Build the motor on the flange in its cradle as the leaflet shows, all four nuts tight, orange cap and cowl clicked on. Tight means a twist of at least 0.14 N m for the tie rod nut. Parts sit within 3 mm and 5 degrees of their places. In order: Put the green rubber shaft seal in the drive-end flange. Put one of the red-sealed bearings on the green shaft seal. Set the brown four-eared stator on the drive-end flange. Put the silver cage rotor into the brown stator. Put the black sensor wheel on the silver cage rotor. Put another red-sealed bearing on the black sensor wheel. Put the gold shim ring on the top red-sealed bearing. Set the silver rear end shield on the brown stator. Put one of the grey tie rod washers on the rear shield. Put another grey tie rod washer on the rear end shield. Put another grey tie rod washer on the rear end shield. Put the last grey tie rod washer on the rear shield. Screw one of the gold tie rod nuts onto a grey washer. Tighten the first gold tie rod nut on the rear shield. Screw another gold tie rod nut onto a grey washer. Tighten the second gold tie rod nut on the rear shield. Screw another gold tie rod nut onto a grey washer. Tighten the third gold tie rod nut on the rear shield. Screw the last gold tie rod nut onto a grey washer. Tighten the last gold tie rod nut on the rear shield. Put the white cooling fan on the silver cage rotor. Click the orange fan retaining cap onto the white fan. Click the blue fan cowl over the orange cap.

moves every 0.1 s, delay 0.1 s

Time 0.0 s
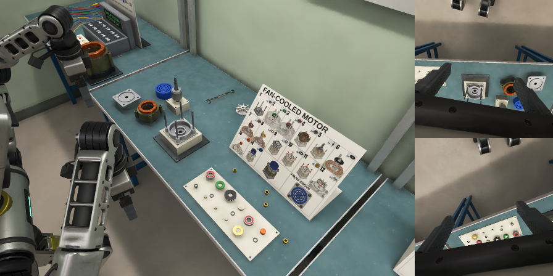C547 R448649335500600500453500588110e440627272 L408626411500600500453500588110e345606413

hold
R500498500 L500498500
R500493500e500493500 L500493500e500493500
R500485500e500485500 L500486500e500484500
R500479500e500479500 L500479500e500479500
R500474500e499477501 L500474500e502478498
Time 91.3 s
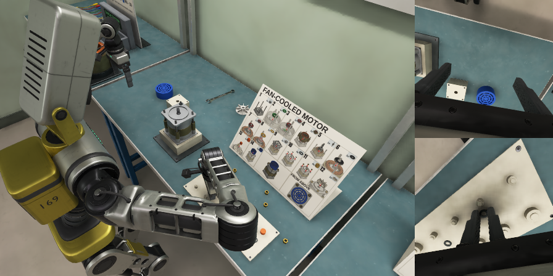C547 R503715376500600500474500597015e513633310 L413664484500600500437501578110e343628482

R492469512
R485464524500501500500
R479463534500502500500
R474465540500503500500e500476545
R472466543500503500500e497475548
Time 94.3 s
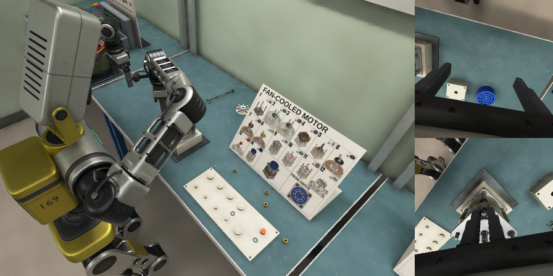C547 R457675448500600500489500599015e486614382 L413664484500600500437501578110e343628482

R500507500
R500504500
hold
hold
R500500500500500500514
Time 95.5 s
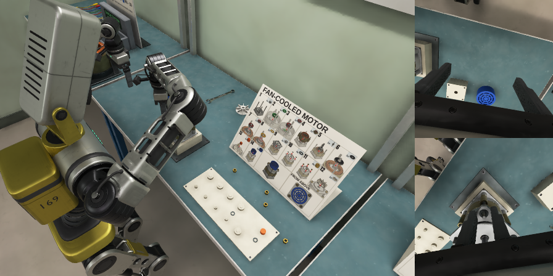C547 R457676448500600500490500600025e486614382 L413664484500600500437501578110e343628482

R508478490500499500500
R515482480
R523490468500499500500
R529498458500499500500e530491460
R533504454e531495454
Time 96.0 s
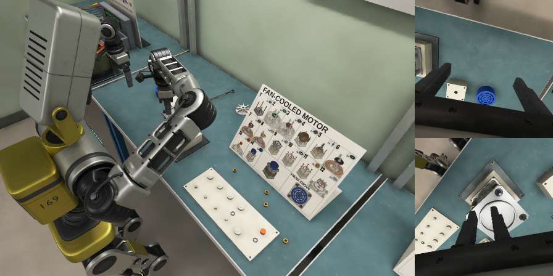C547 R466669435500600501488499599025e495609369 L413664484501600500437501578110e343628482

R534508453499499500500e529501453
R533514453499498500500e526506453
R533518454
R532522456499499500500
R531525457499499500500
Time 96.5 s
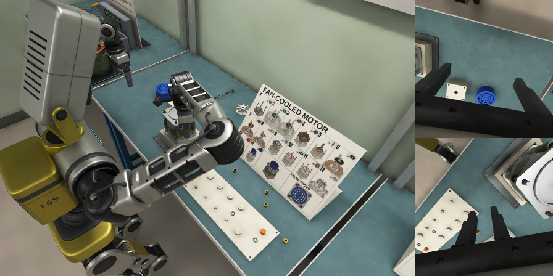C547 R484677410500600500486500599025e509613343 L413664484500600500437501578110e343628482

R531526457500498500500
R531525456e508516452
R530525457499499500500
R530525457499499500500
R531526457
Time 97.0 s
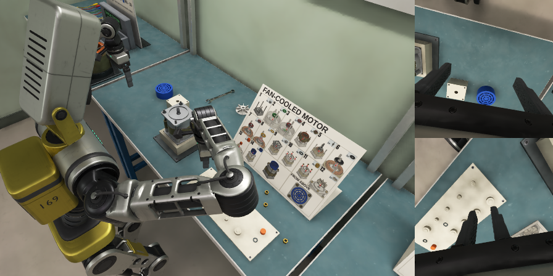C547 R500690387500600500484500599025e513623317 L413664484501600500437501578110e343628482

R531526457500499499500
R531525457500498499500
R530524458e487515459
R528523461499499500500
R524521466
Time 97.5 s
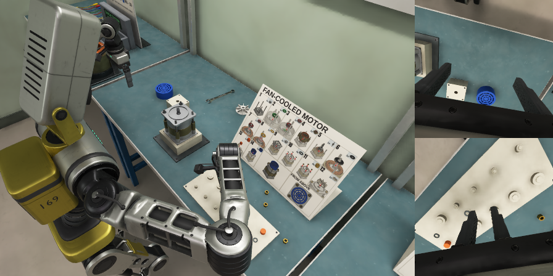C547 R516704365500600501481499598025e507633294 L413664484500600500437501578110e343628482

R516519477499499500500
R509515489
R503509496
hold
R500500500
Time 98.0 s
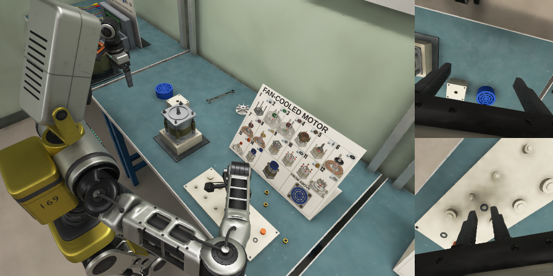C547 R521710358500600500480500598025e505636290 L413664484500600500437501578110e343628482

hold
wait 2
R500507501
R499514501
R499515500
R500511500
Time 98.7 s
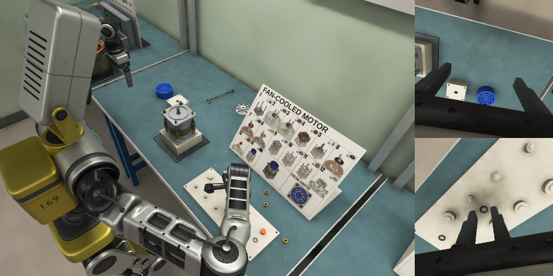C547 R521714358500600500481500598025e506637291 L413664484500600500437501578110e343628482

hold
hold
hold
R500501500500500500486
hold
hold
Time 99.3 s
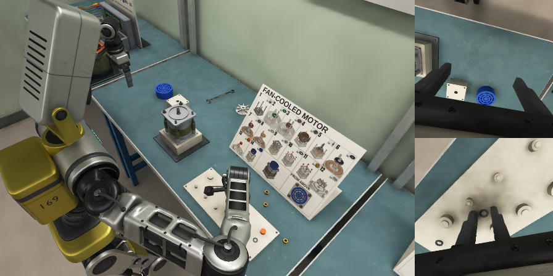C547 R521716358500600500481500598015e506637292 L413664484500600500437501578110e343628482

hold
hold
R500501500500500500495
R500501500500500500504
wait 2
R499492500
R499480501
R497465504
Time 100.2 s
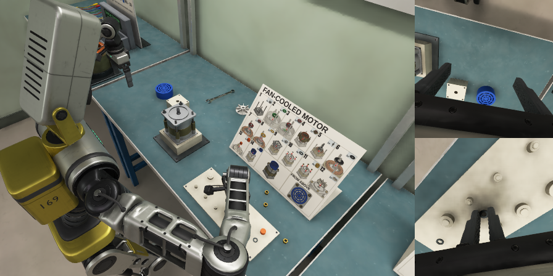C547 R520712358500600500481500598015e506637291 L413664484500600500437501578110e343628482

R494455508500501500500
R490449512e500482503
R487447515500501500500
R486446516
R486447516499502501500
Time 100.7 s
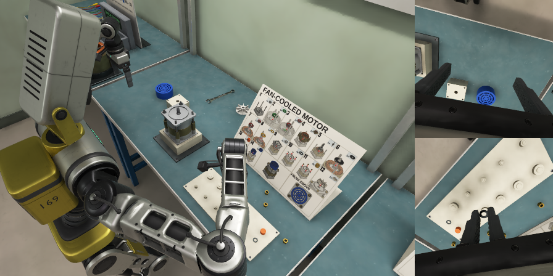C547 R515685365501600501482500598015e506628293 L413664484500600500437500578110e343628482

R488450515
R489455514
R491467510500501500500
R494478507e499487507
R498489504e499492503
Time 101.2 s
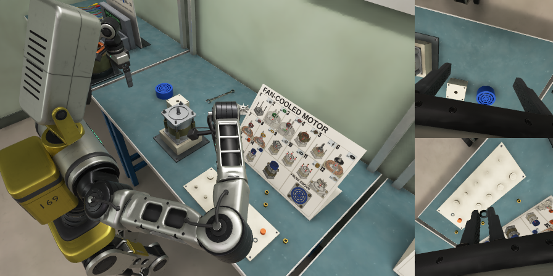C547 R510664371500600500484500599015e507619300 L413664484500600500437500578110e343628482

Re499496500
hold
hold
B501500500
B510500500
B524500500
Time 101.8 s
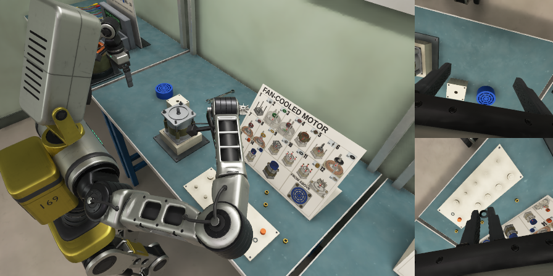C547 R510663372500600500484500599015e507618301 L413664484501600500437501578110e344628483

B539500500
B548500500
B548500500
B539500500
B523500500
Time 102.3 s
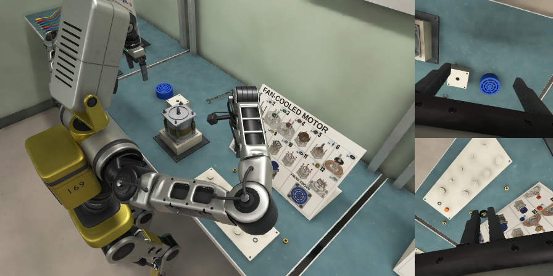C547 R527663386500600500484500599015e525618315 L430664498500600500437501578110e361628497

hold
hold
hold
hold
hold
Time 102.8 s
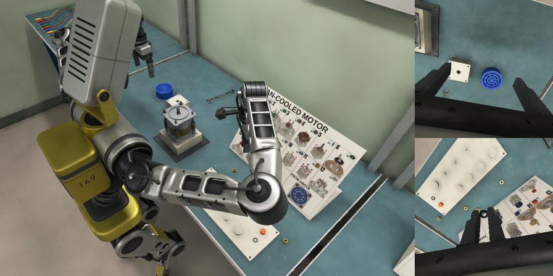C547 R529663387500600500484500599015e526618316 L432664500500600500437501578110e363628498

hold
hold
R493501508
R486502519
R476502531500501500500
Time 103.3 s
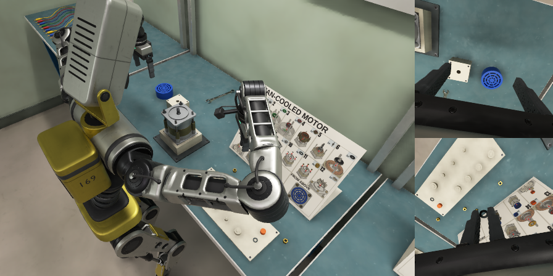C547 R527664391500600500485500599015e527617320 L432664500500600500437500578110e363628498

R469503540
R465504545500501500500e502480549
R463504547501501500500e499481552
R462503548501502500500e495484554
R462504549e492488556
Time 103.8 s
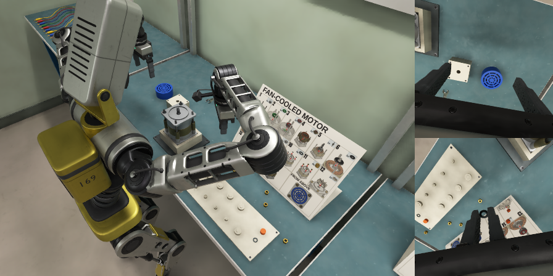C547 R508665415501600499487501599015e528607346 L432664500500600500437500578110e363628498

R463504549501501501500e488492557
R463504549501501501500e484494555
R465504546501502500500e480496552
R467503542e479498546
R475502532
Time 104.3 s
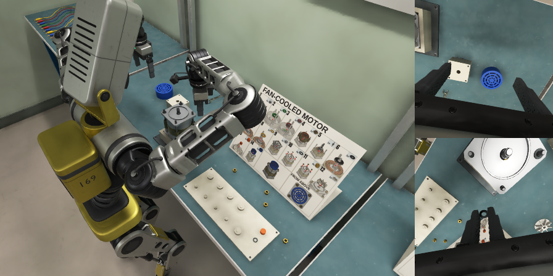C547 R489668439500600499489501599015e519604375 L432664500500600500437500578110e363628498

R484501521
R494501510
R499500503
hold
hold
R500507500
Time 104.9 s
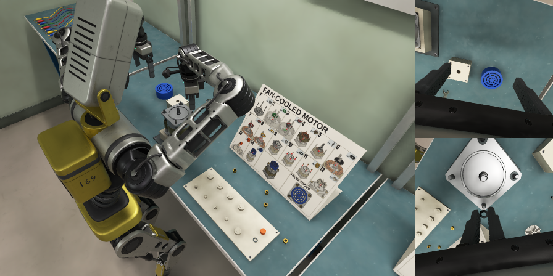C547 R485668445500600500489500599015e516605380 L432664500500600500437500578110e363628498

R499514500
R499515500
R500512500
R500510500
R500508499
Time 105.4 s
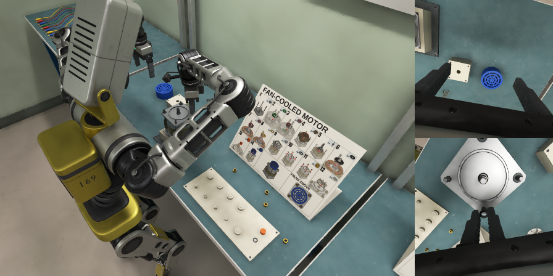C547 R485674445500600500489500599015e517608382 L432664500500600500437501578110e363628498

R500507500
R501507500
hold
R500502500
hold
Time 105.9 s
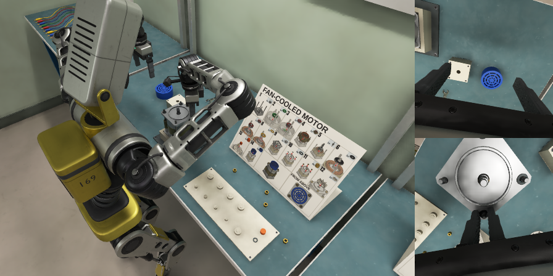C547 R485677445500600500489500599015e517609382 L432664500500600500437501578110e363628498

hold
R500500500500500500514
R500499500500500500510
hold
hold
hold
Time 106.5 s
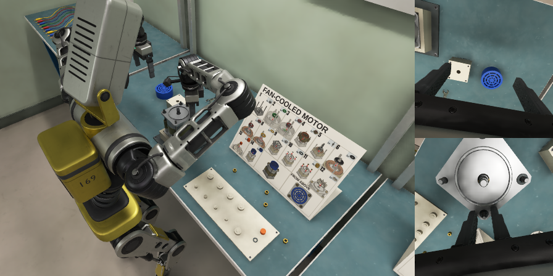C547 R485677445500600500489500599025e517609382 L432664500500600500437501578110e363628498

hold
R500491500
R501481498
R506478492
R512483483e506490480
R521494472e513494469
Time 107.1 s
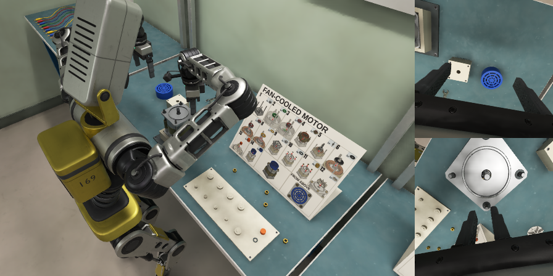C547 R487669442500600500489500599025e518605377 L432664500500600500437501578110e363628498

R528505462e520501459
R531513456e522508454
R531517454e520512451
R530519454e516514450
R529520453e513516447
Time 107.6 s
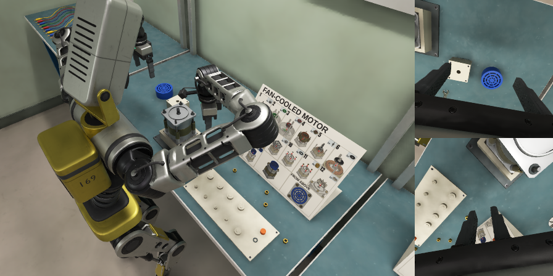C547 R503676419500600501489499599025e528609352 L432664500500600500437501578110e363628498

R529519452e508517447
R528519451499499500500e504519446
R526519451e499521445
R525519450
R524519450
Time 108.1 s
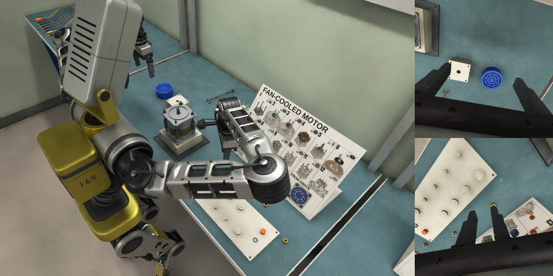C547 R518686392500600500488500599025e529621322 L432664500500600500437501578110e363628498

R522519449
R521519449
R520519448
R519519447
R518519447499499500500
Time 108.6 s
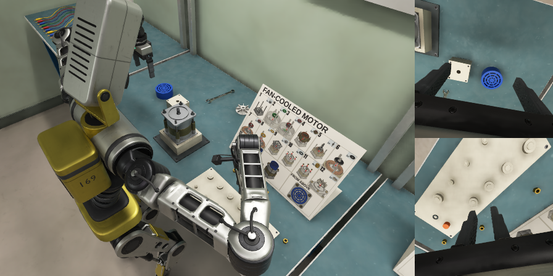C547 R528697365500600501488499599025e516639293 L432664500500600500437501578110e363628498

R517519447
R517519447
R515517451
R513515458
R509514472
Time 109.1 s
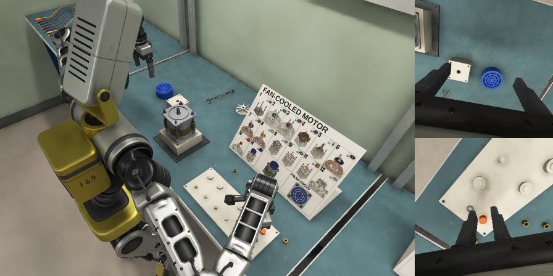C547 R536706338499600500487500599025e495651279 L432664500500600500437501578110e363628498

R505513485
R502508495
R501503499
hold
hold
R499508500e499504500
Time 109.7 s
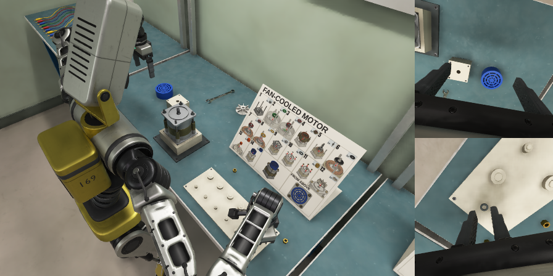C547 R537710335500600500487500599025e493652278 L432664500500600500437501578110e363628498

R499515501
R500515501
R500511500
hold
hold
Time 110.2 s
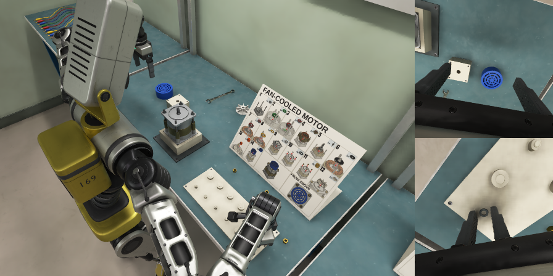C547 R537716335500600500488500599024e494652278 L432664500500600500437501578110e363628498

R499502500500500500486
hold
hold
hold
hold
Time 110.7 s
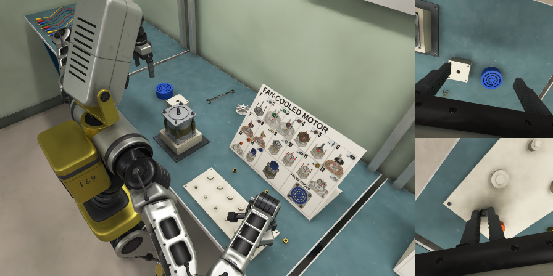C547 R537716335500600500487500599015e493652278 L432664500500600500437501578110e363628498

R500502499500500500495
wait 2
R499491500
R498480504500499500500
R496474516500496500500
R493474529500492500500
R489476542500489500500
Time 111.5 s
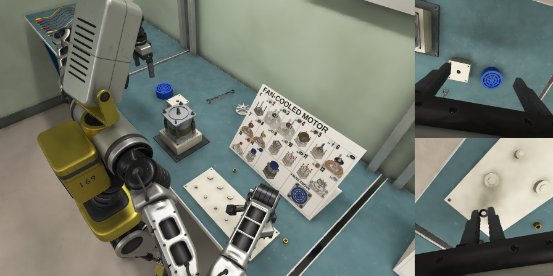C547 R535706341501600500482500598015e497650280 L432664500500600500437501578110e363628498

R485479552500486501500
R483480556500485501500
R482481555500485500500
R479481554501485500500e537468542
R477481553501484500500
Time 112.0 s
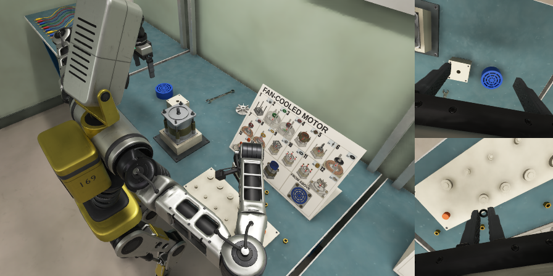C547 R526695370500600499456501590015e520636298 L432664500500600500437500578110e363628498

R475479552501484500500
R472480552501484501500
R469480550501485501500
R467480548501485501500e510472558
R464480545500484500500e505474558
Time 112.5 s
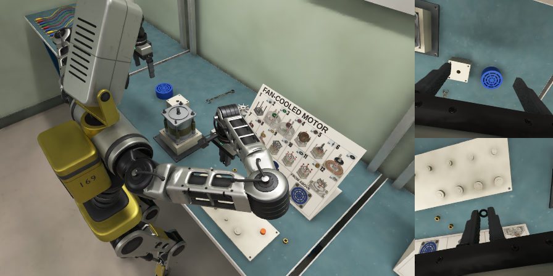C547 R511684397500600500432500573015e531620328 L432664500500600500437500578110e363628498

R462480544501484500500e499476557
R459481542501485501500e494479555
R458480540501485501500
R456480537500485500500
R455481535500485500500
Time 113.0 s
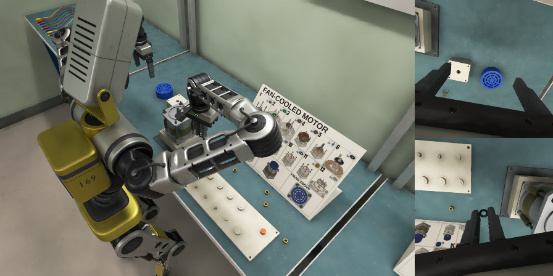C547 R489674419500600500414501551015e527609359 L432664500500600500437500578110e363628498

R456484533501485500500e478487546
R460488529501487501500e478490540
R469492522500490501500
R479497514500494500500
R490500507501497500500
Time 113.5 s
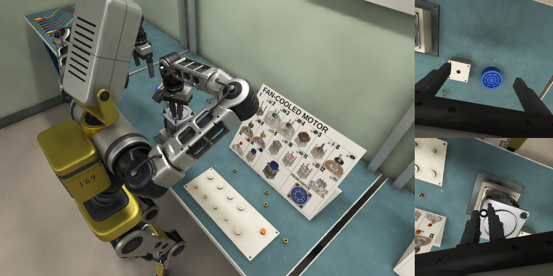C547 R470668432500600499405501532015e517605378 L432664500500600500437500578110e363628498

hold
hold
hold
R500507500
R501514500
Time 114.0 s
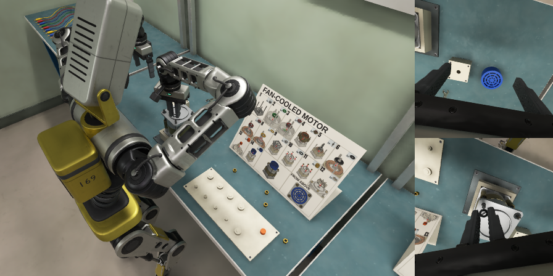C547 R469669433500600500405500531015e517605379 L432664500500600500437501578110e363628498

R501515500
R500512500
R500509500
R500508500
R500508500
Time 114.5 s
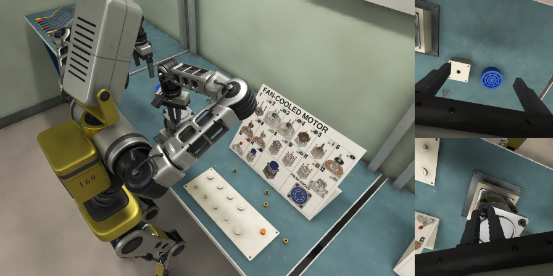C547 R470675433500600500405500531015e518608380 L432664500500600500437501578110e363628498

R500507500
R500504500
hold
hold
R500500500500500500514
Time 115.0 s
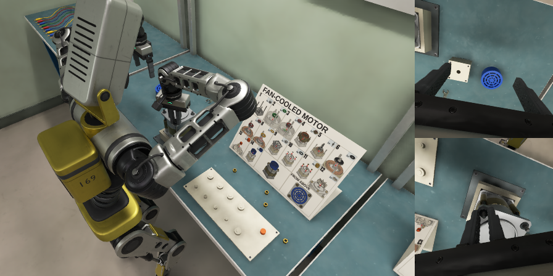C547 R470677433500600500405500531015e518609381 L432664500500600500437501578110e363628498

R500500500500500500510
hold
hold
hold
hold
R500491500
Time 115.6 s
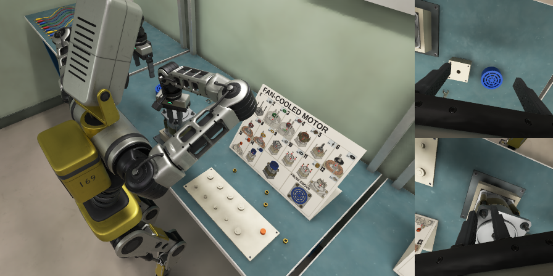C547 R470677433500600500405500531025e518609381 L432664500500600500437501578110e363628498

R501482499e498490494
R507479497500503500500e500489488
R515482493500507500500e505492482
R527494487500512500500e512499475
R536507482500516500500e517504469
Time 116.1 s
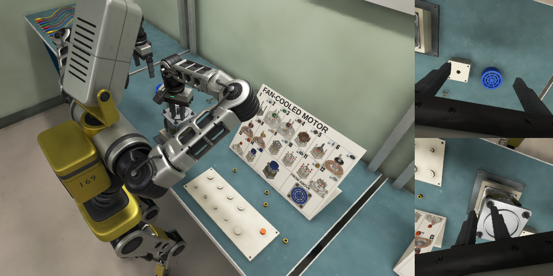C547 R476669430500600501409500541025e520605373 L432664500500600500437501578110e363628498

R540521480499518500500
R540529480499519500500
R541533481500519500500
R541533480500518500500
R540533480500518500500e512516470
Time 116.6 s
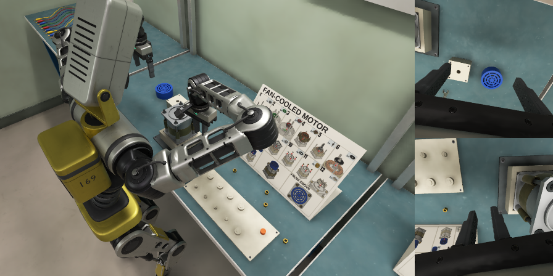C547 R498684419500600500428500569025e530614356 L432664500501600500437501578110e363628498

R540533480500519500500
R540533480500519499500
R540532480500518499500
R537530482500517500500
R533527484500515500500
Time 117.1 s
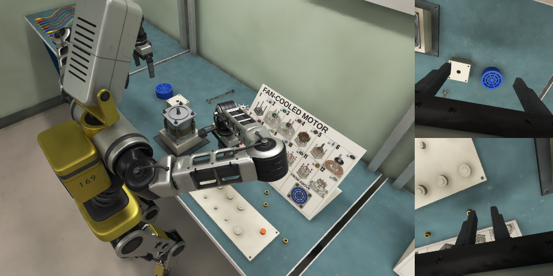C547 R519702408499600500455500589025e534624341 L432664500500600500437501578110e363628498

R525520489500511499500
R516513492500507499500e500503494
R508506496
R503501499500501500500
hold
